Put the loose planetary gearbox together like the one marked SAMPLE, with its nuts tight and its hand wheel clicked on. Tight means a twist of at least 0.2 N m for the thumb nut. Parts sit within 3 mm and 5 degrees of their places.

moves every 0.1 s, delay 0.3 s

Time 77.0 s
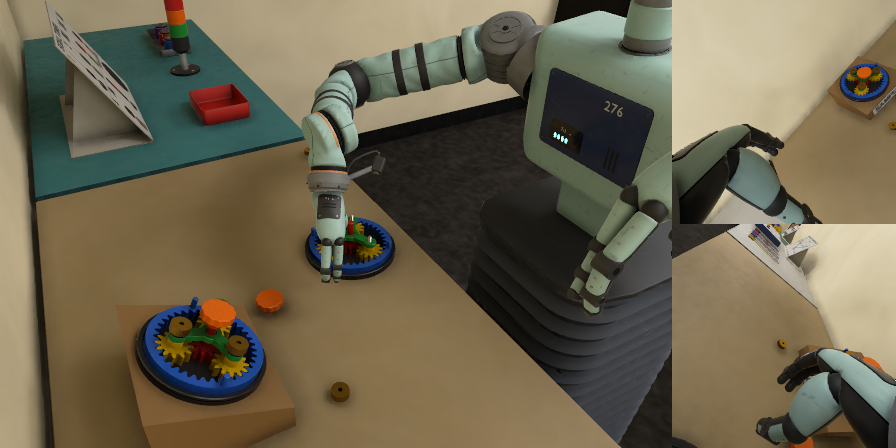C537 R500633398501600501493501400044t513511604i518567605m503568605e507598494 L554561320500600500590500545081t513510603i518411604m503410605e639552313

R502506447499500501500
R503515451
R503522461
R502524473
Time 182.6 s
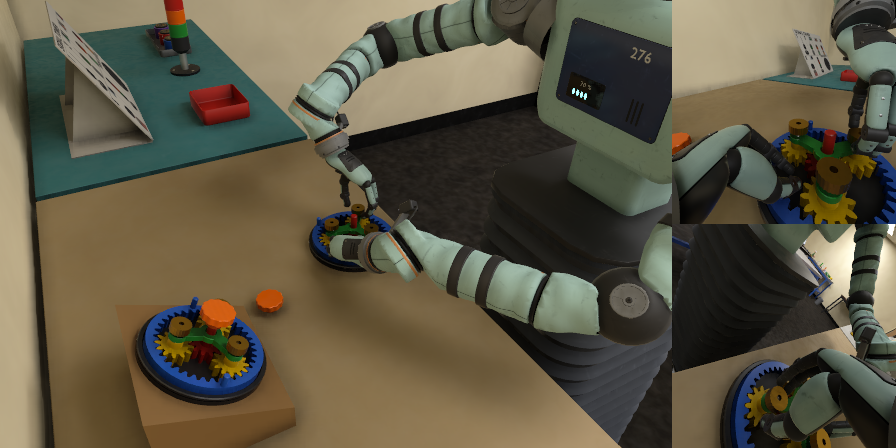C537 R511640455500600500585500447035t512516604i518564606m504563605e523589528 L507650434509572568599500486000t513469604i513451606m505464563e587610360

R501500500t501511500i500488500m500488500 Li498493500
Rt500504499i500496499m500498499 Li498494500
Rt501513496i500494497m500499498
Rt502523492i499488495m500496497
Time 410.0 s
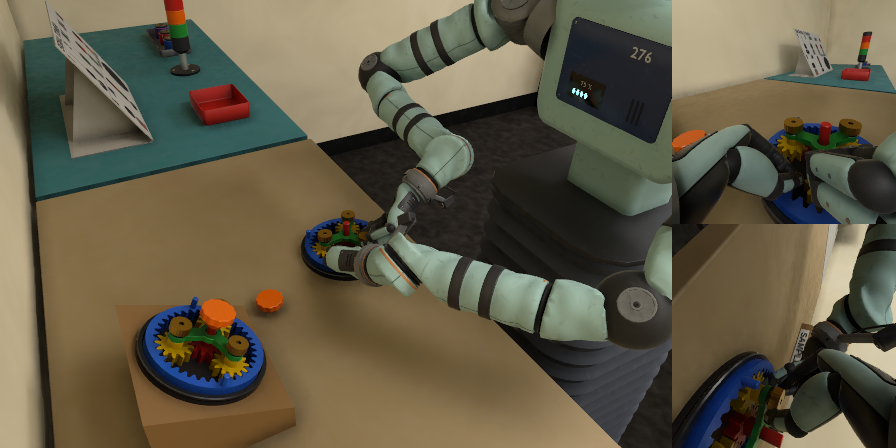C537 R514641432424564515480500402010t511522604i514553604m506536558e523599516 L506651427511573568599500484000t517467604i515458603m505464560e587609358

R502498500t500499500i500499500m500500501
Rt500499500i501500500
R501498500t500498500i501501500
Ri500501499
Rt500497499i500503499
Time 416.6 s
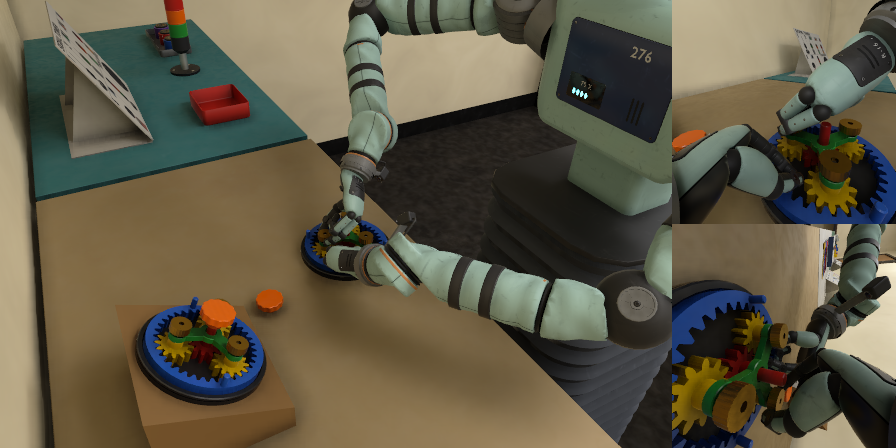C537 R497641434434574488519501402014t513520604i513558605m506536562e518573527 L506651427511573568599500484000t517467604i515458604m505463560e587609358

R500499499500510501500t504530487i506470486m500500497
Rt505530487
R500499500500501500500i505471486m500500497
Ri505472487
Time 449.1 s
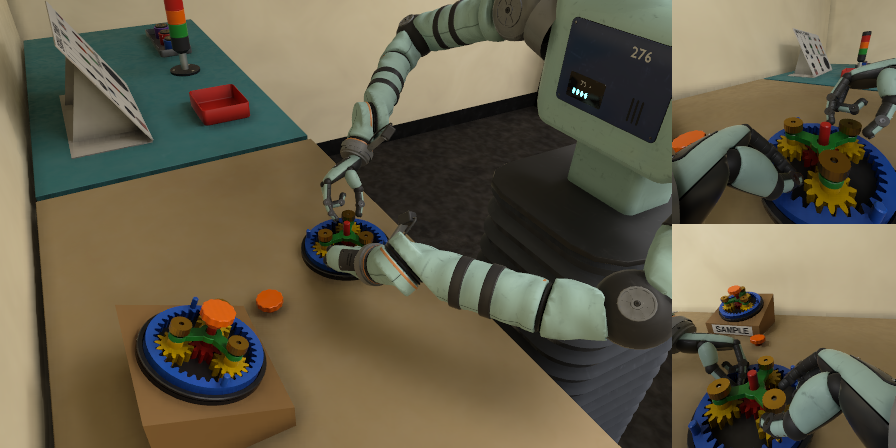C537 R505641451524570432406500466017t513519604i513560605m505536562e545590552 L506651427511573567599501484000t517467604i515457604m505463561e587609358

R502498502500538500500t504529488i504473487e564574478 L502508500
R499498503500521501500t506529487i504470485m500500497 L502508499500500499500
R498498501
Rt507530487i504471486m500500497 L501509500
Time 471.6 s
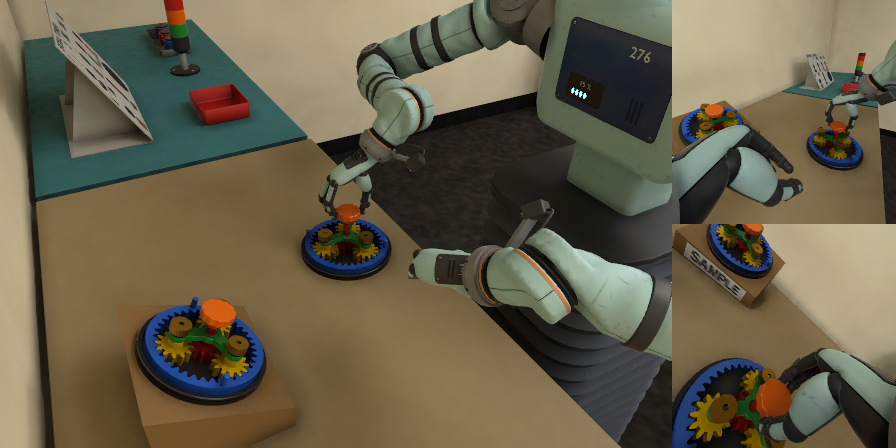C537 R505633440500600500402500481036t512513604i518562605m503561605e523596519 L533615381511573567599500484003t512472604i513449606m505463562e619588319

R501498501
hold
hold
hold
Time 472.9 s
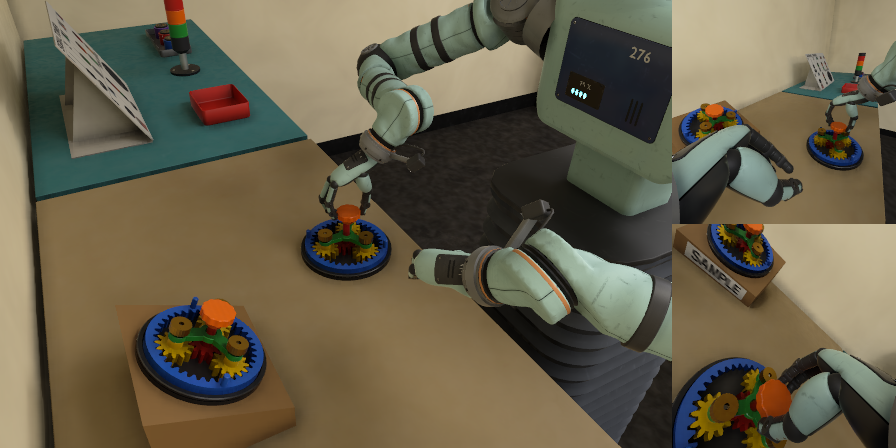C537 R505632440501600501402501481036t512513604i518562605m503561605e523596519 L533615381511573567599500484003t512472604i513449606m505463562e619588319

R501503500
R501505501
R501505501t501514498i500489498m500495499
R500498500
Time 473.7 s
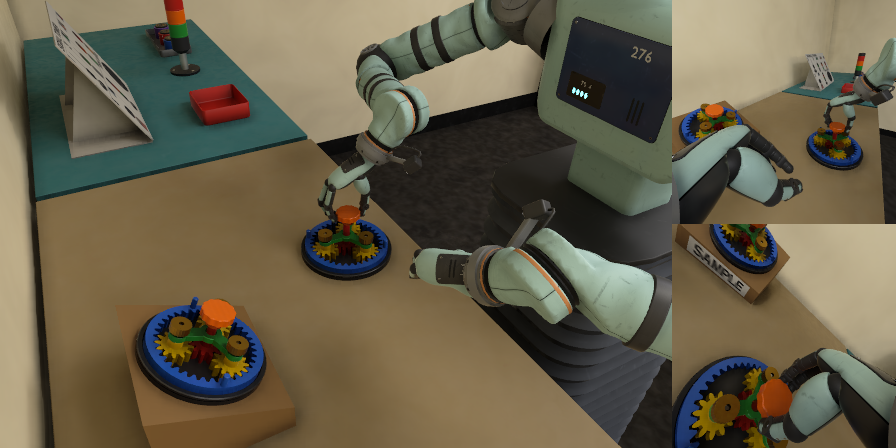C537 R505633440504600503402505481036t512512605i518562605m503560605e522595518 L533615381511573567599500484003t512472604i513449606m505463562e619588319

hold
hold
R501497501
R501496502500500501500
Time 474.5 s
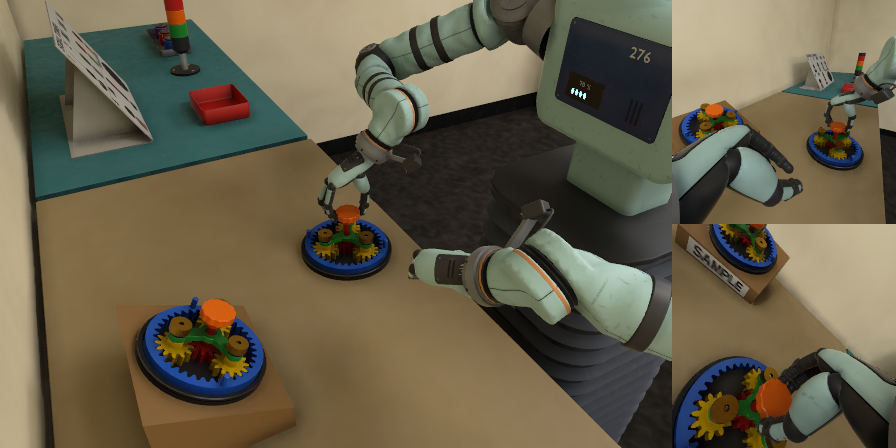C537 R505632440503600503402504481036t512512605i518562605m503560605e522595519 L533615381511573567599500484003t512472604i513449606m505463562e619588319

R501503500
R501505500
R501499500
hold
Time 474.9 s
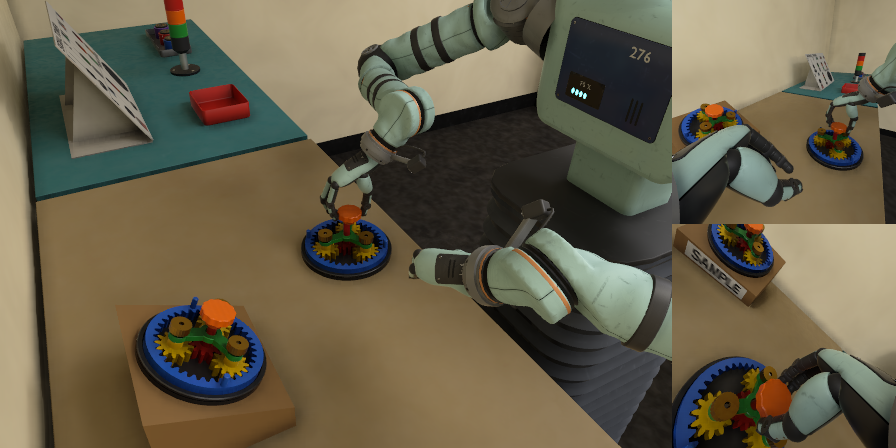C537 R505633440500600501402500481036t513512605i518561605m503559605e523596519 L533615381511573567599500484003t512472604i513449606m505463562e619588319

hold
hold
R501499501t500516497i499489498
hold
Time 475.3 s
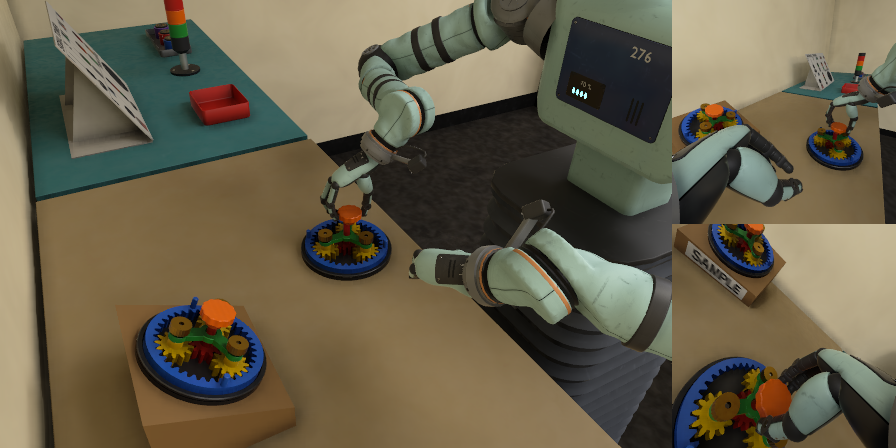C537 R505633440500600501402500481035t513512605i518561605m503559605e523596519 L533615381511573567599500484003t512472604i513449606m505463562e619588319

hold
R501498501
R500497501
R499496500501500497500
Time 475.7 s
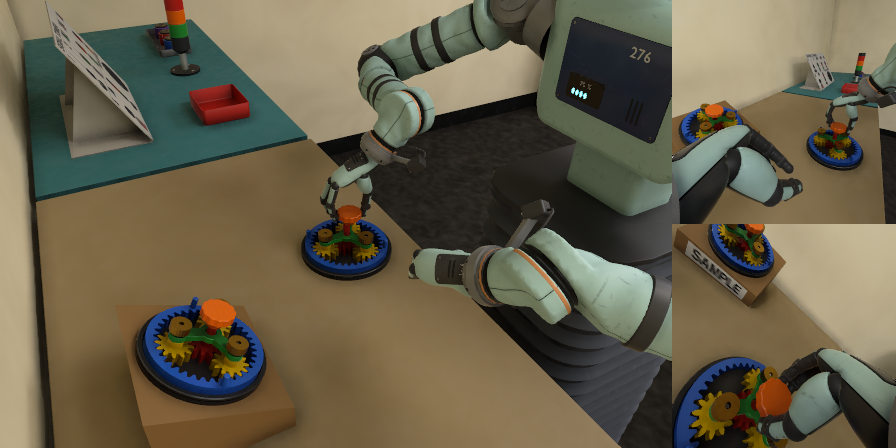C537 R505633440500600501402500481035t513513605i518561606m503559605e523596519 L533615381511573567599500484003t512472604i513449605m505463562e619588319

R498497500503500494500
R498499500503500495500
R499502500
R500503501
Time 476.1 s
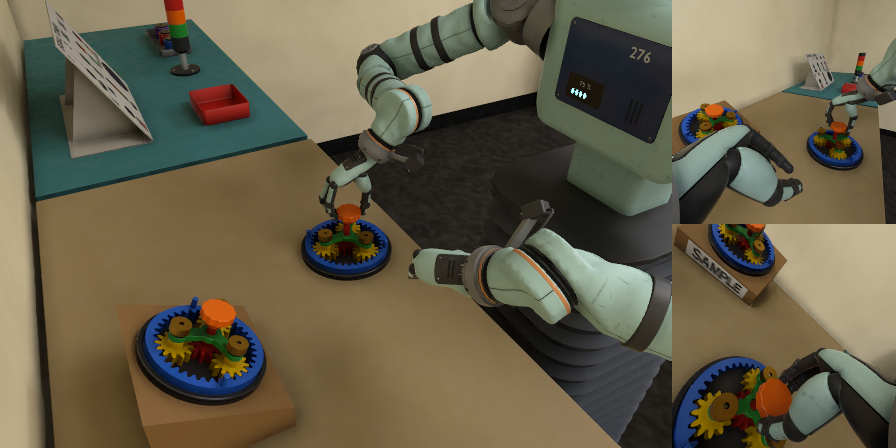C537 R505632440505600503402505481036t512512605i518562606m503559605e522595518 L533615381511573567599500484003t512472604i513449605m505463562e619588319

R501504501
R502505501
R500498500
R500495500
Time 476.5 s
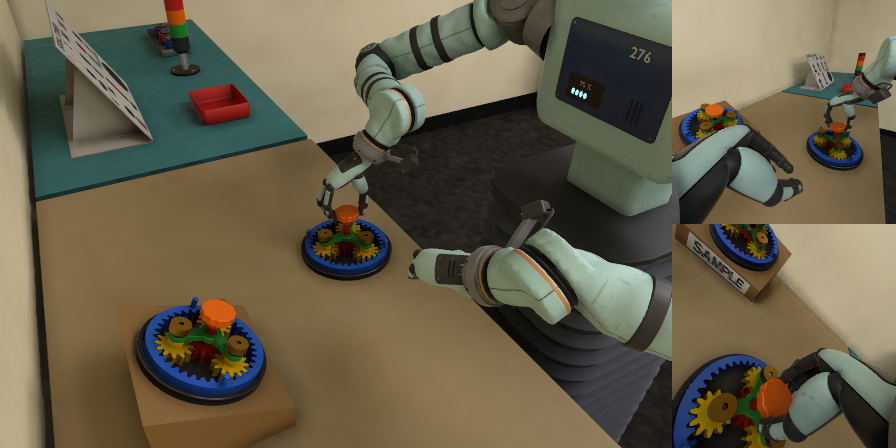C537 R504634441506600504402507481035t512512605i518561606m503559605e522595518 L534615381511573567599500484003t512472604i513449605m505463562e619588319

Rt502514497i500490497m501496499
hold
hold
Rm500499500
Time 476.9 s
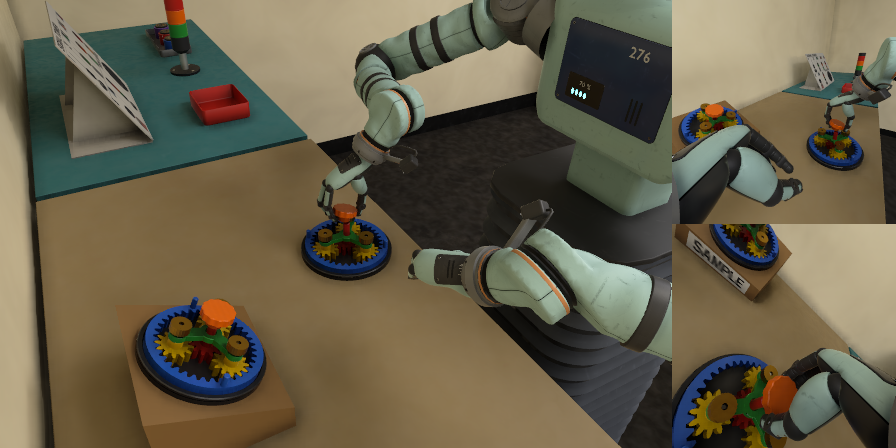C537 R504633440507600504402507481028t512517604i517558605m503556604e522595518 L533615381511573567599500484003t512472604i513449605m505463562e619588319

Rt502513498i499491498
R501497500t502512498
R501495500t502511498i499492498
R502496499503500500500t502510498i500493498m499500500
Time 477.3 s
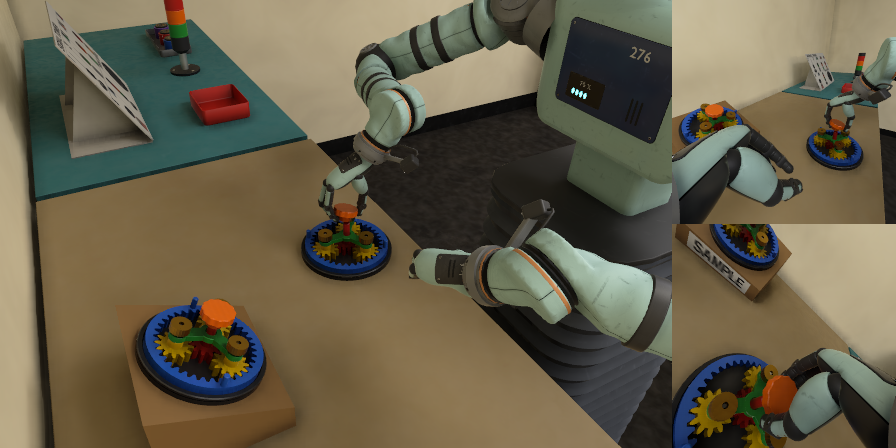C537 R504633441507600504402507481027t512516604i518557605m504555604e522595518 L533615381511573567599500484003t512472604i513449605m505463562e619588319

R503499498507500500500t501509499i500493499
R503499497509500500500t501508499i500494499m500501500
R504499498509500501500t501510499i500493499
R503500498506500501500t501509499
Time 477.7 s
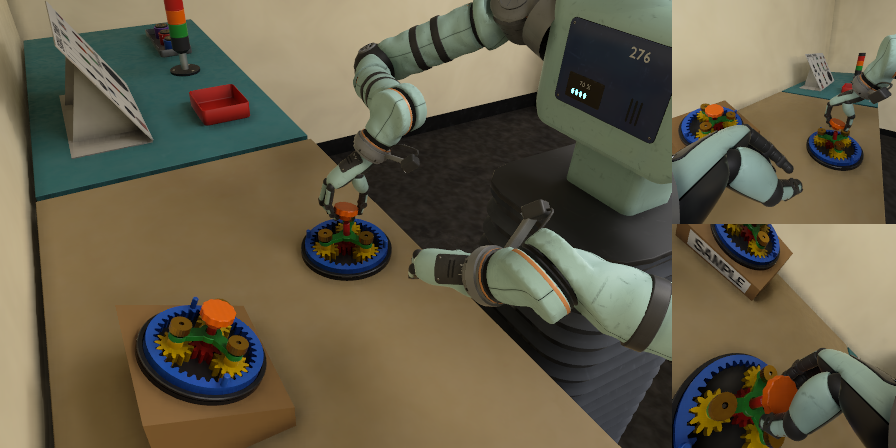C537 R505633440507599509402508482028t513516604i518558605m503555605e521595515 L533615381511573567599500484003t512472604i513449605m505463562e619588319

R502502499m500499500
R501503501t501507499i499494499
R501503501m500499500
R501503501t501506499i500495499m500501500
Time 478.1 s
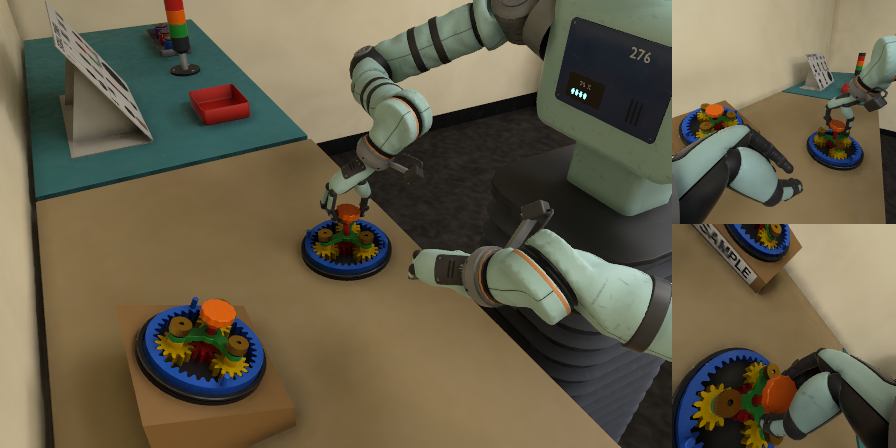C537 R505633439506598518402509483029t513516605i518558605m503556605e519594510 L533615381511573567599500484003t512472604i513449605m505463562e619588319

R500503501t501505499
R501504501i500496499m501500500
R501504501t501507499i499495499m500499500
Rt500509499i499494499m500498500
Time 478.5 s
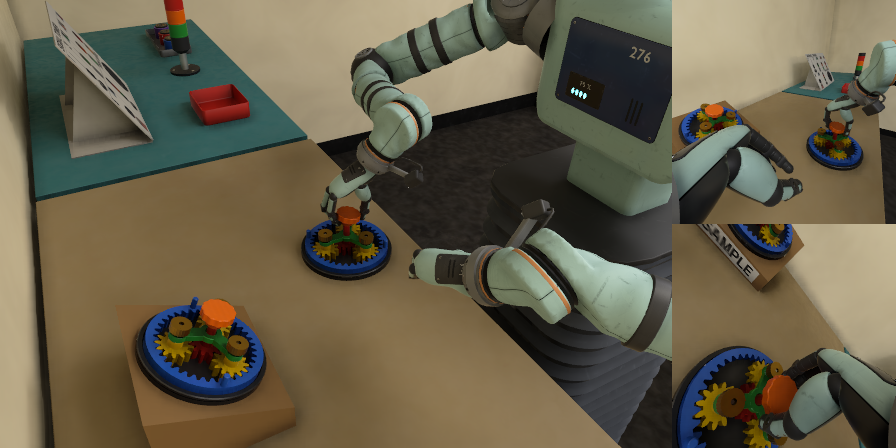C537 R505635439506598518402509483028t513516605i518558605m503556605e520595511 L533615381511573567599500484003t512472604i513449605m505463562e619588319

hold
Rt500506499m500498499
R501499500t501504500m500499500
Rt501502500i500497500
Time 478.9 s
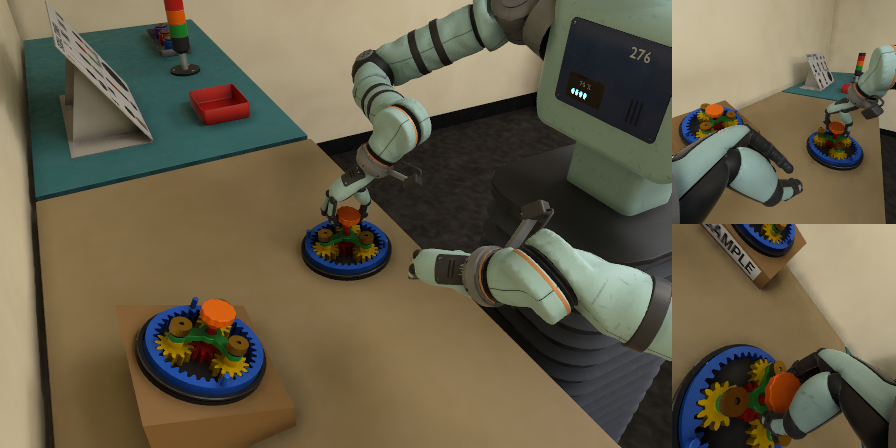C537 R505637439506598518402509483023t513519604i517555605m504555605e520596511 L533615381511573567599500484003t512472604i513449605m505463562e619588319

R501497500t501501500i500498500m500501501
R501495500i500499500
R503496500503500500500t500502500
R504498499506500500500t500502500
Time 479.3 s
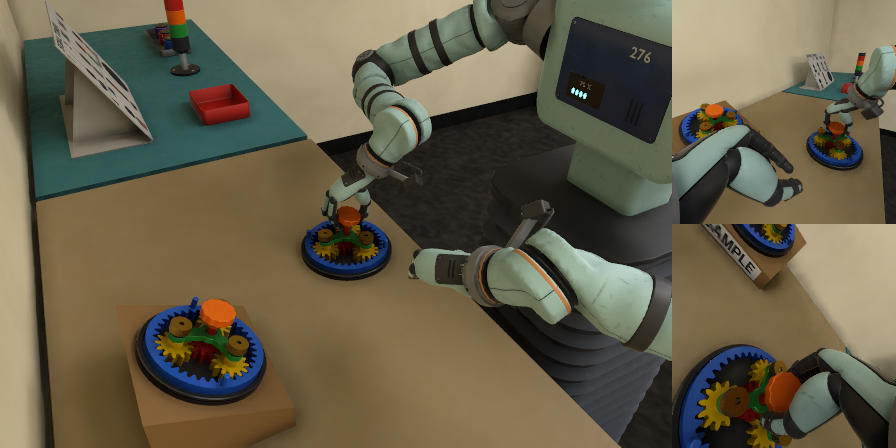C537 R506636439506598518402509483025t513518605i517556605m504554605e520596510 L533615381511573567599500484003t512472604i513449605m505463562e619588319

R504499498507500501500
R504499499508500501500t500502500
R503499499
R501500500502500500500t500501500
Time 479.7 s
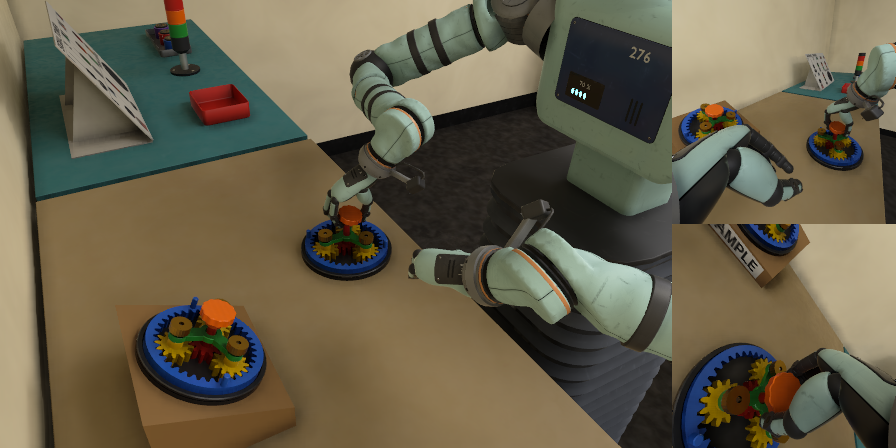C537 R506636439506597524402510483026t513517605i517556605m504555605e519595508 L533615381511573567599500484003t512472604i513449605m505463562e619588319

R501500501i500499500
hold
hold
R501499501
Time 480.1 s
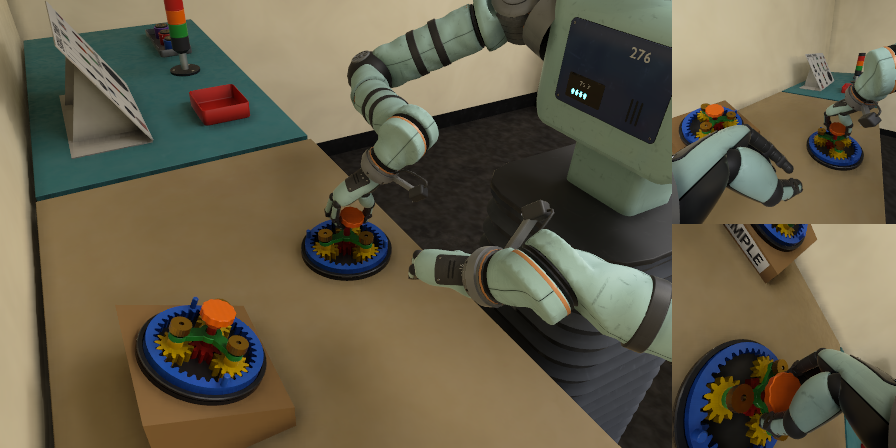C537 R507636439505595530402511484027t513517605i518557605m504555605e518594504 L533615381511573567599500484003t512472604i513449605m505463562e619588319

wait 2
R501498501
R501497501
hold
R501497501
R501497501
R501497501
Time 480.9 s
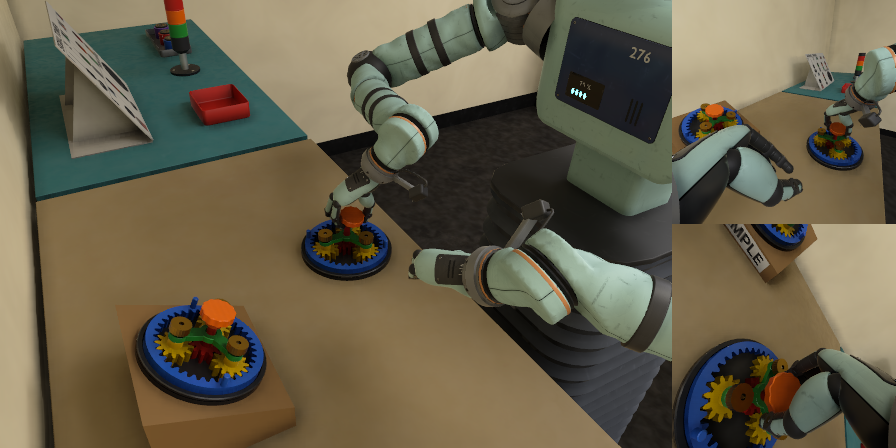C537 R507636439505595530402511484027t513517605i518557606m504555605e518594504 L533615381511573567599500484003t512472604i513449605m505463562e619588319

R501497501
R501497501
R501497501
R501497501
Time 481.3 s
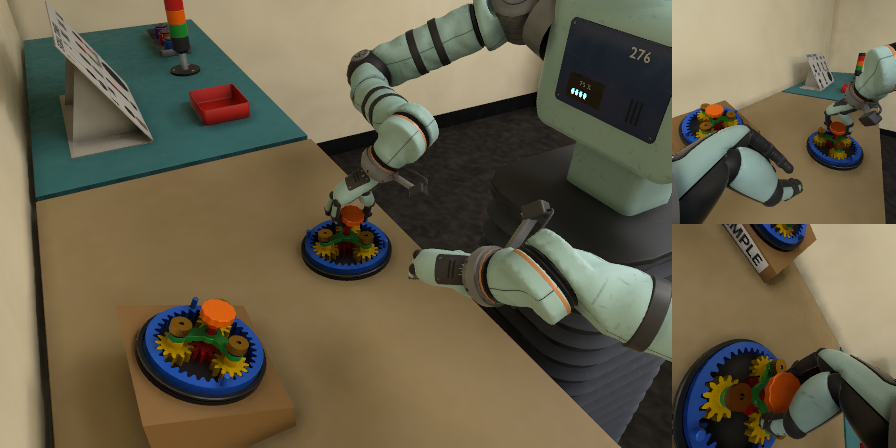C537 R507635439505595530402511484027t513517605i518557606m504555605e517594504 L533615381511573567599500484003t512472604i513449605m505463562e619588319

hold
hold
R501496501
R501492501
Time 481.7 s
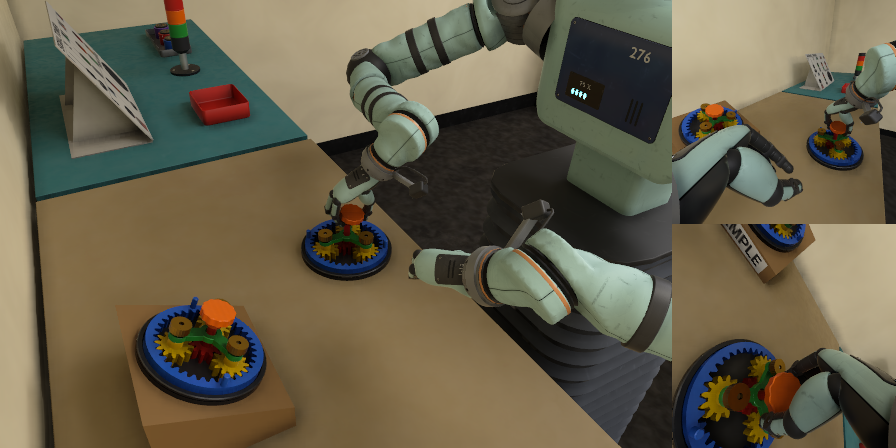C537 R507635439505595530402511484027t513517605i518557606m504555605e517593504 L533615381511573567599500484003t512472604i513449605m505463562e619588319

R501490500
R501490500
R501492500e495489499
R501495500e495489499
Re497494499
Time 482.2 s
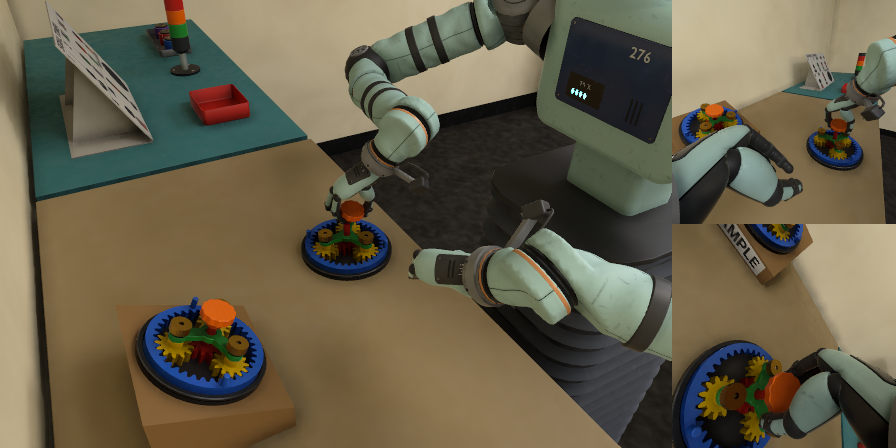C537 R507632439505595530402511484027t513517605i518557606m504555605e516591504 L533615381511573567599500484003t512472604i513449605m505463562e619588319

hold
hold
hold
R501498502497500501500
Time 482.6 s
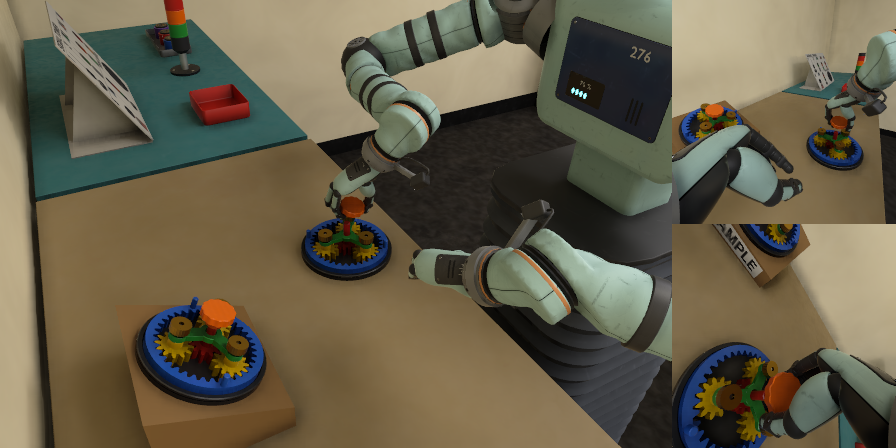C537 R507631439505595530402511484027t513517605i518557606m504555605e514587503 L533615381511573567599500484003t512472604i513449605m505463562e619588319

R501498504491500501500
R501499505488500502500
R501500505487501502500
R501500505487501502500
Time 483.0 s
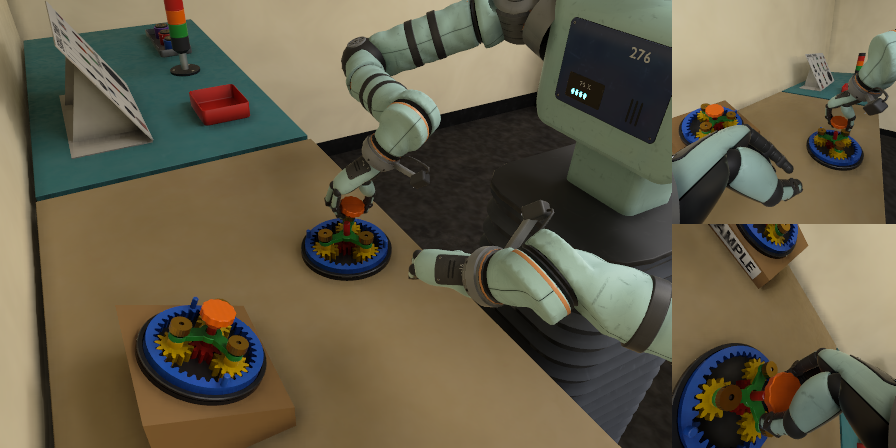C537 R507631439505597524402509483027t513517605i518557606m504555605e516589507 L533615381511573567599500484003t512472604i513449605m505463562e619588319

R501500505487500502500
R501501504490500502500
R501502503
R501504501
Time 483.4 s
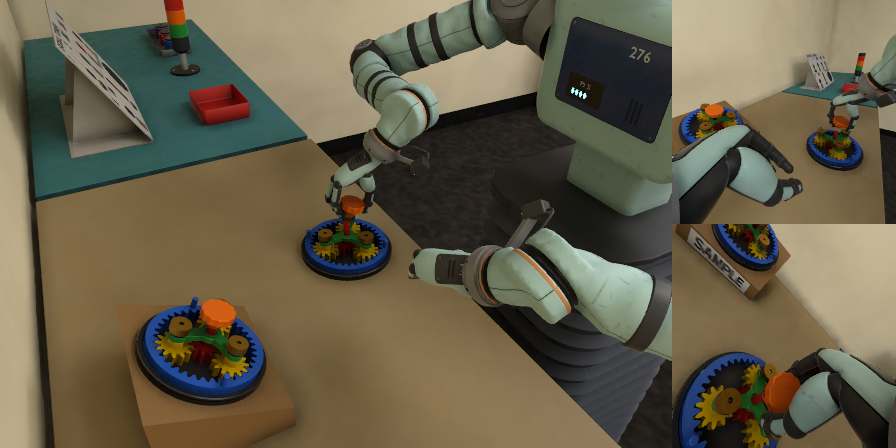C537 R507631440502600507402503483027t513517605i518557606m504555605e519592514 L533615381511573567599500484003t512472604i513449605m505463562e619588319

R500504500
R500504500
R501504500
R501504500
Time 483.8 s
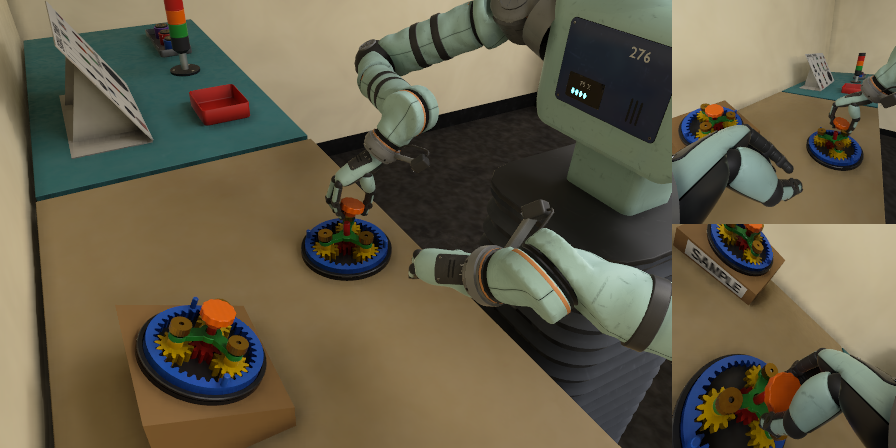C537 R507633441501600501401501483027t513517605i518557606m504555605e522594519 L533615381511573567599500484003t512472604i513449605m505463562e619588319

R501503500
R501503501
R501503501
R502502501
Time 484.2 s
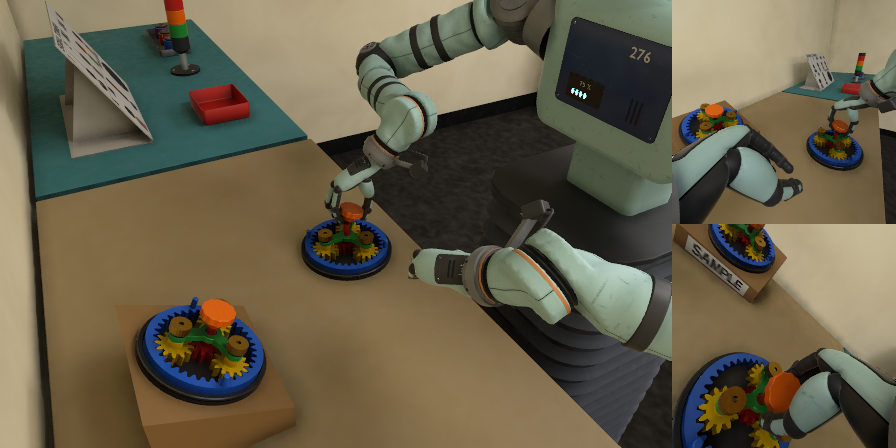C537 R507636441501600501401501483027t513517605i518557606m504555605e522595519 L533615381511573567599500484003t512472604i513449605m505463562e619588319

hold
R501499501
hold
hold
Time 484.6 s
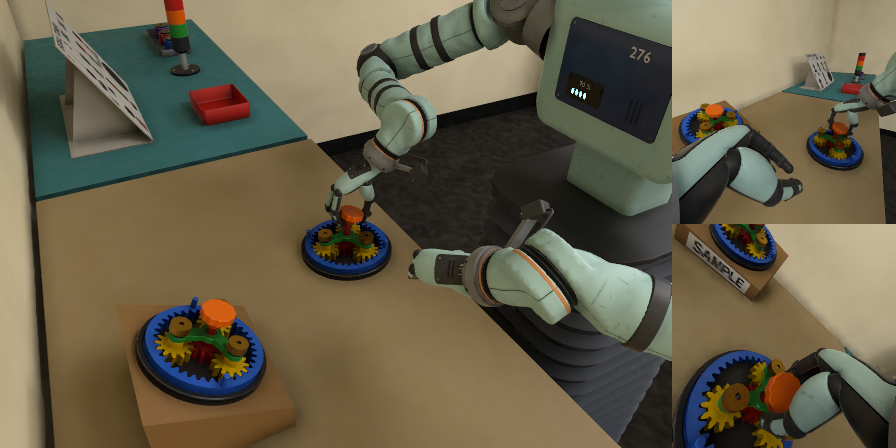C537 R507637441501600501401501483027t513517605i518558606m504555605e523596519 L533615381511573567599500484003t512472604i513449605m505463562e619588319

hold
R501498500
hold
R501497501
hold
R502497501
R502497501
R501497500
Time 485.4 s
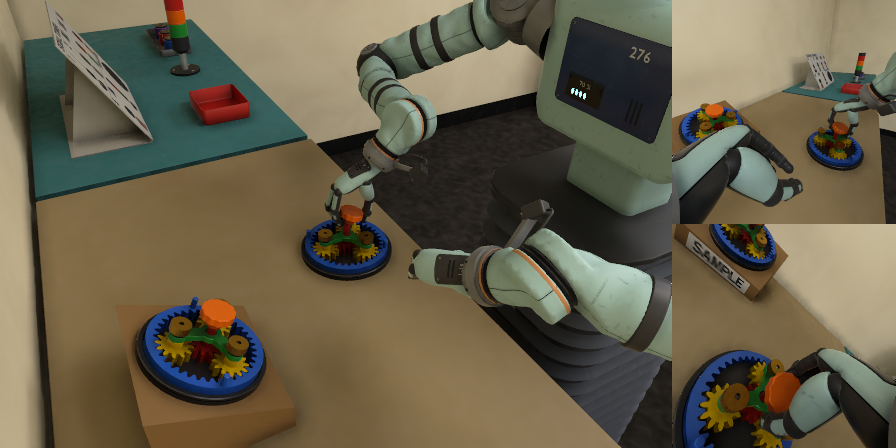C537 R507637441501600501401501483027t513517605i518558606m504555605e523596520 L533615381511573567599500484003t512472604i513449605m505463562e619588319

R501496500
hold
hold
hold
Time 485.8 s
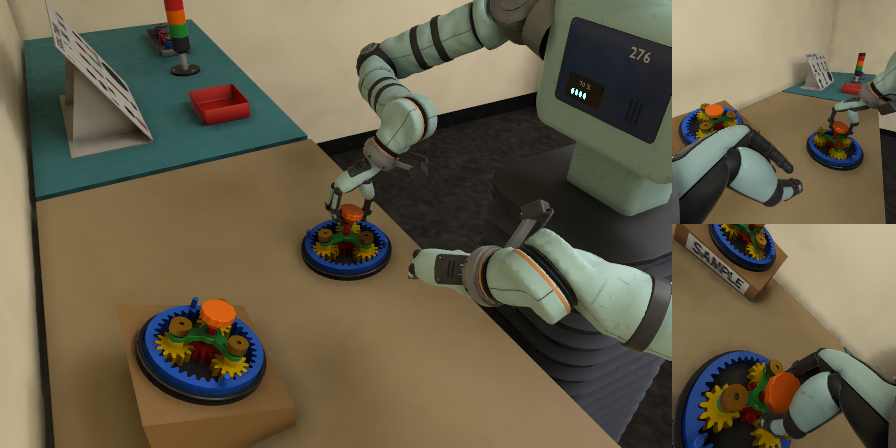C537 R507636441501600501401501483027t513517605i518558606m504555605e523595520 L533615381511573567599500484003t512472604i513449605m505463562e619588319

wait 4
R502495500
R502492500
R501490500
R501490501
R501493500
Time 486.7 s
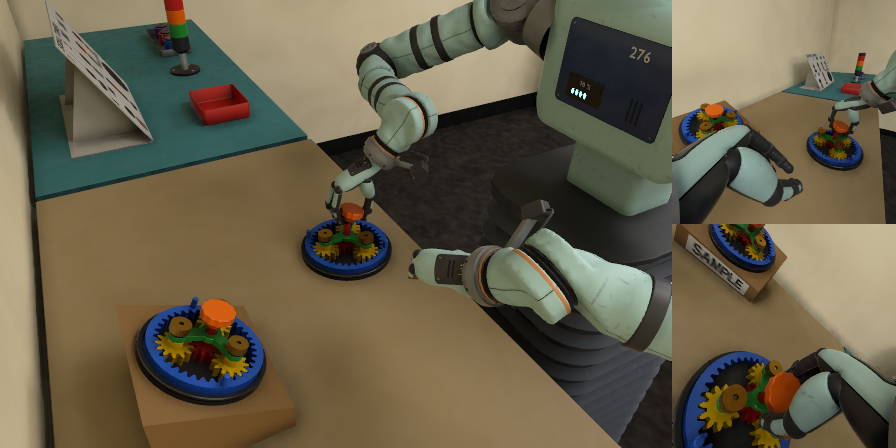C537 R507635441501600501401501483027t513517605i518557606m504555605e522595519 L533615381511573567599500484003t512472604i513449605m505463562e619588319

R500495500
hold
hold
hold
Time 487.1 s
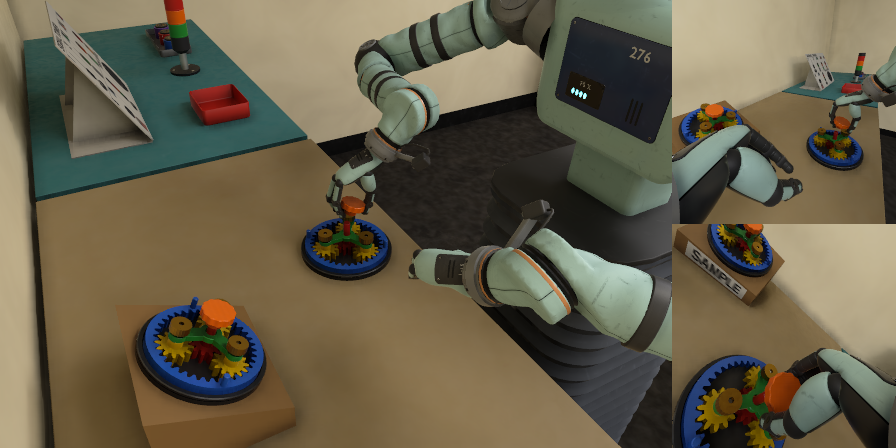C537 R507632441501600501401501483027t513517605i518557606m504555605e522594519 L533615381511573567599500484003t512472604i513449605m505463562e619588319

R501500499503500499500
R500501496511500497500
R500502496512500497500
R500502498506500499500
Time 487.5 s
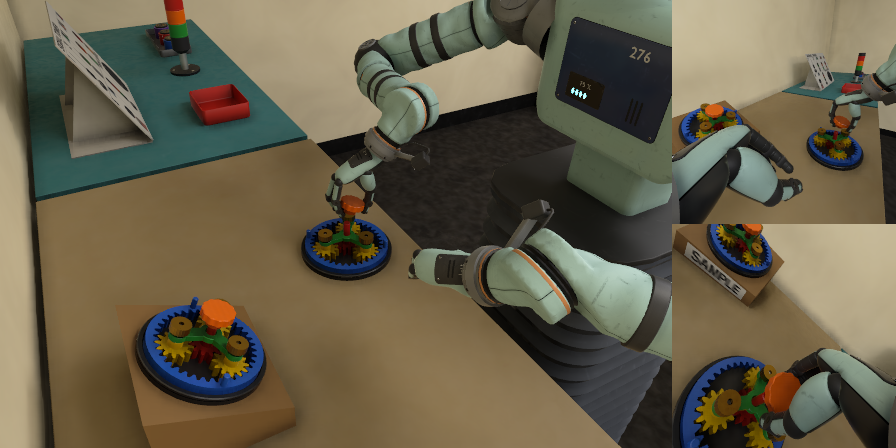C537 R507632441501600501401501483027t513517605i518557606m504555605e521594519 L533615381511573567599500484003t512472604i513449605m505463562e619588319

R500503500
R501503501
R501504502500500500500
R500504501
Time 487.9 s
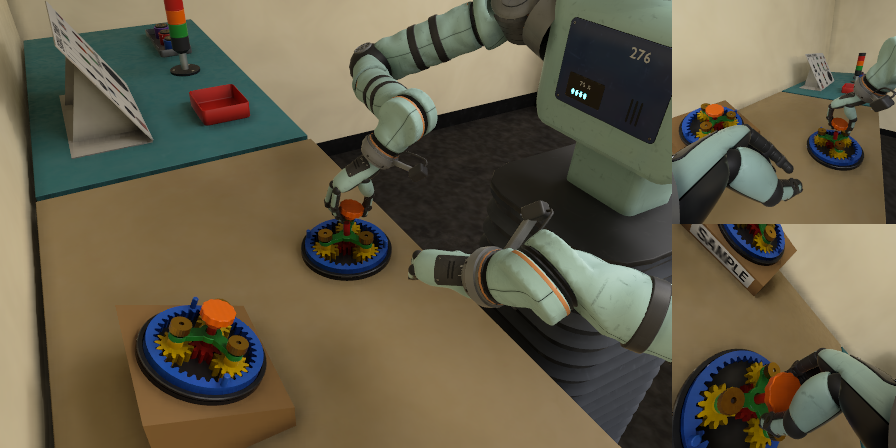C537 R507634439504599514402506483027t513517605i518557606m504555605e519593512 L533615381511573567599500484003t512472604i513449605m505463562e619588319

R500504500
R501504500
R501503501
hold
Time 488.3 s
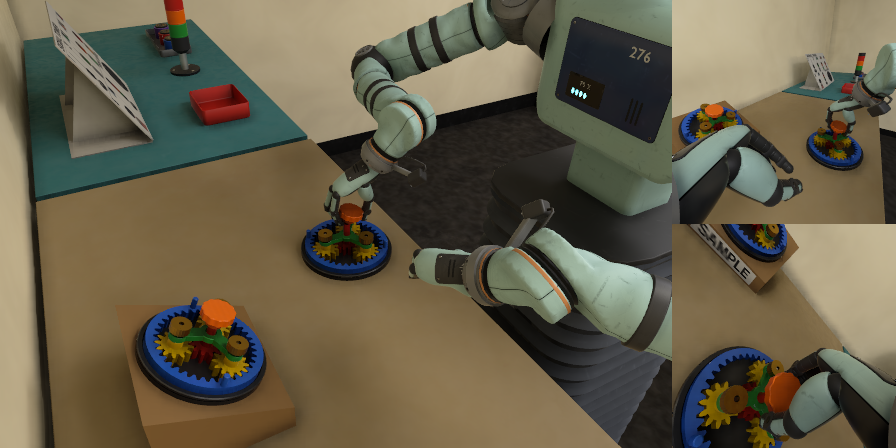C537 R506636440504599514402506483027t513517605i518557606m504555605e520595512 L533615381511573567599500484003t512472604i513449605m505463562e619588319

hold
hold
hold
R501498501
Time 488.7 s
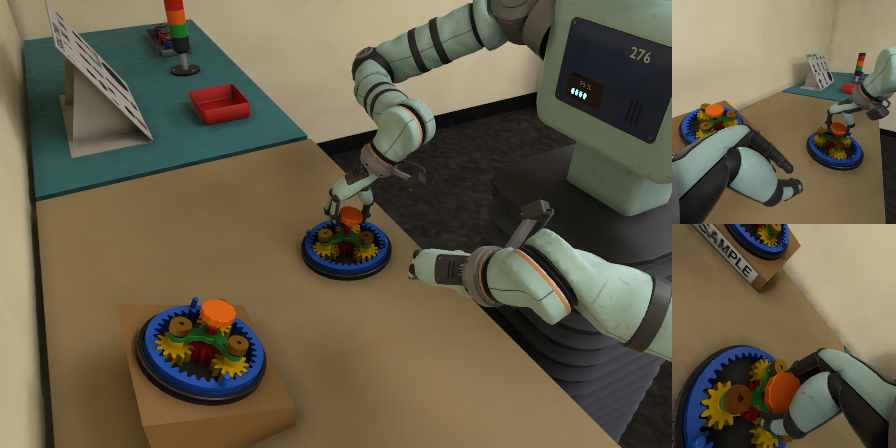C537 R506637440504599514402506483027t513517605i518557606m504555605e520595513 L533615381511573567599500484003t512472604i513449605m505463562e619588319

R501497501
R501497500
R501497500
R501497501
R501497501
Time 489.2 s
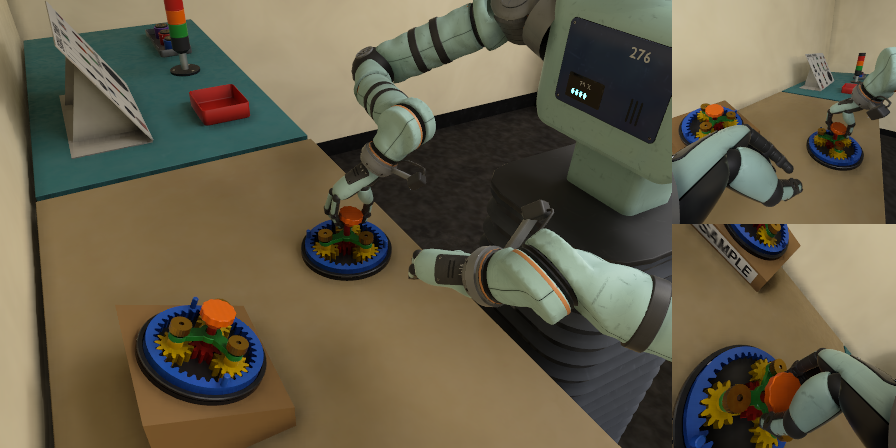C537 R506637440504599514402506483027t513517605i518557606m504555605e520595512 L533615381511573567599500484003t512472604i513449605m505463562e619588319

R501497501
R501497500
R502496500
hold
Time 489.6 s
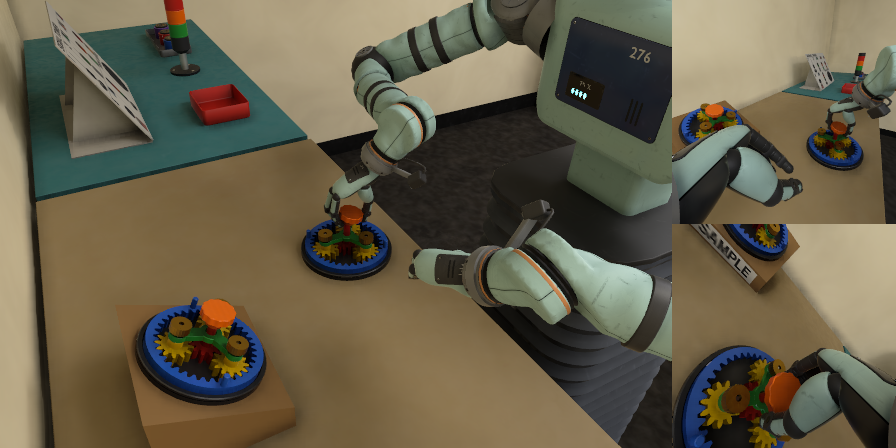C537 R507636440504599514402506483027t513517605i518557606m504555605e520595513 L533615381511573567599500484003t512472604i513449605m505463562e619588319

hold
hold
R500495501
R500492502
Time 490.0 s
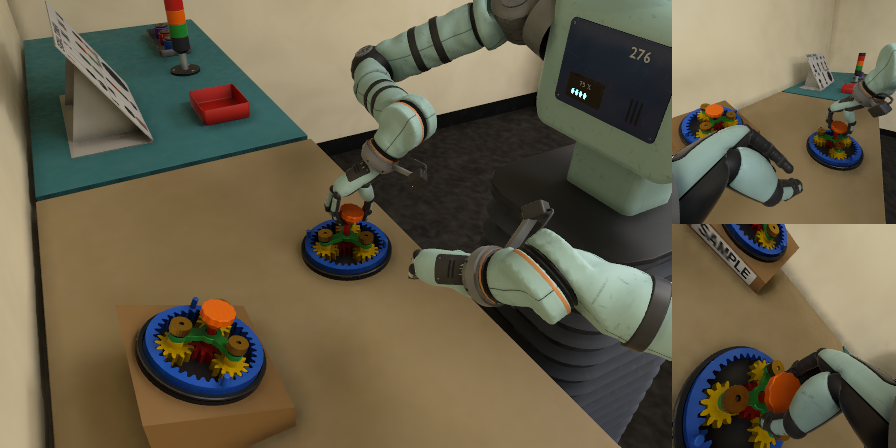C537 R507635440504599514402506483027t513517605i518557606m504555605e520594512 L533615381511573567599500484003t512472604i513449605m505463562e619588319

R501491502
R501491501
R501493501
R501495501
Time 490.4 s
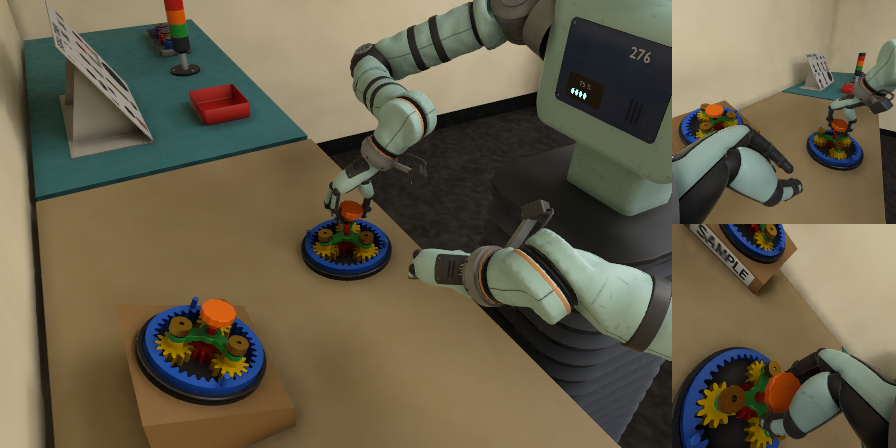C537 R507633440504599514402506483027t513517605i518557606m504555605e519593513 L533615381511573567599500484003t512472604i513449605m505463562e619588319

hold
hold
hold
R501499500502500499500
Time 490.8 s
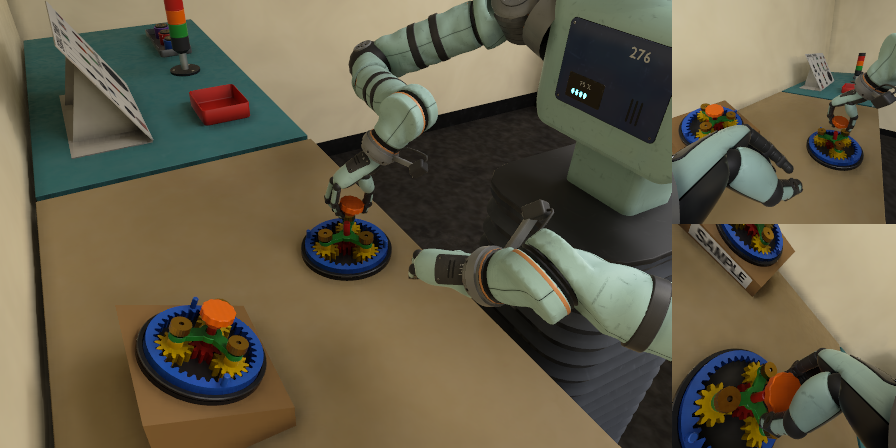C537 R507631440504599514402506483027t513517605i518557606m504555605e519592513 L533615381511573567599500484003t512472604i513449605m505463562e619588319

R501500498505500498500
R500500497508500497500
R501501497509500497500
R501501497506500498500
R501502499
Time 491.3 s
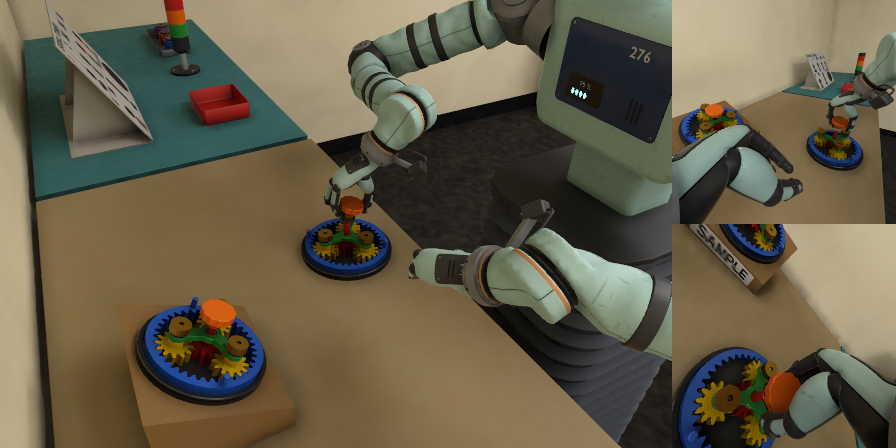C537 R507632440506598517402508484027t513517605i518557606m504555605e518592511 L533615381511573567599500484003t512472604i513449605m505463562e619588319

R501503501
R501504501500500500500
R500504501
R500503500
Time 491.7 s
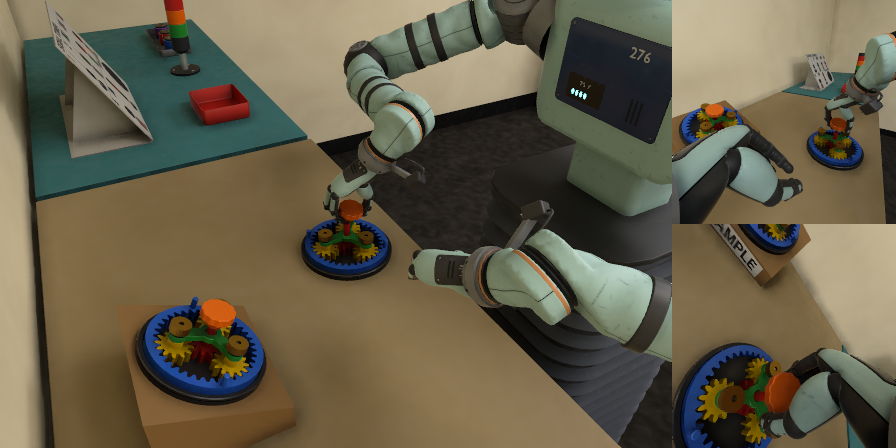C537 R507633439509596526402513485027t513517605i518557606m504555605e516591506 L533615381511573567599500484003t512472604i513449605m505463562e619588319

R501503500
R502503501
R502502501
hold
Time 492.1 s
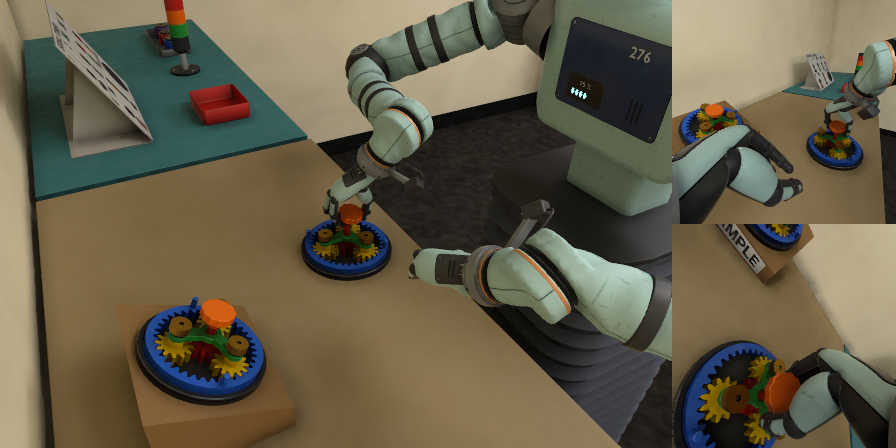C537 R506635439509596526402513485027t513517605i518557606m504555605e517592506 L533615381511573567599500484003t512472604i513449605m505463562e619588319

hold
hold
hold
R500498500
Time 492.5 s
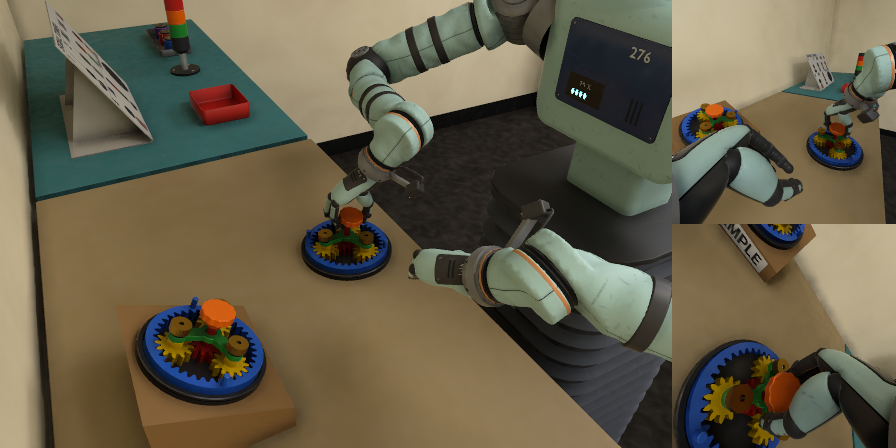C537 R507637439509596526402513485027t513517605i518557606m504555605e517593506 L533615381511573567599500484003t512472604i513449605m505463562e619588319

R500497500
hold
R501497501
R501497501
hold
R501497501
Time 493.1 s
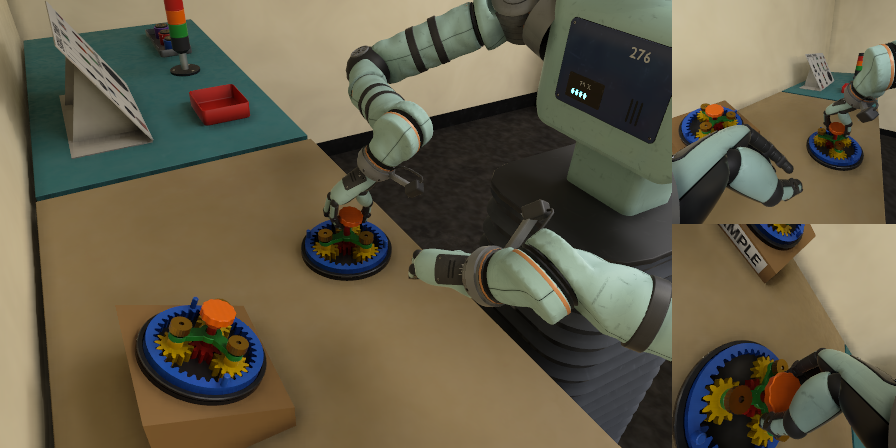C537 R506636439509596526402513485027t513517605i518557606m504555605e517593506 L533615381511573567599500484003t512472604i513449605m505463562e619588319

hold
R501497500
hold
hold
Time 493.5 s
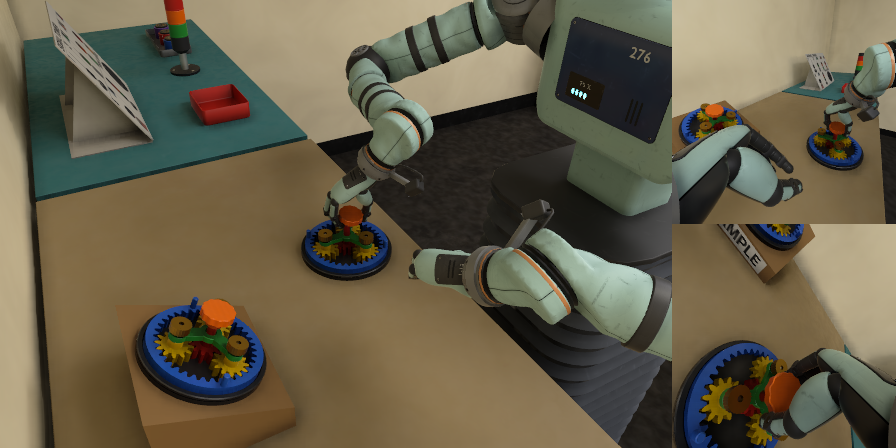C537 R507636439509596526402513485027t513517605i518557606m504555605e517592506 L533615381511573567599500484003t512472604i513449605m505463562e619588319

hold
R501496500
R501492501
R500490501
R500491501
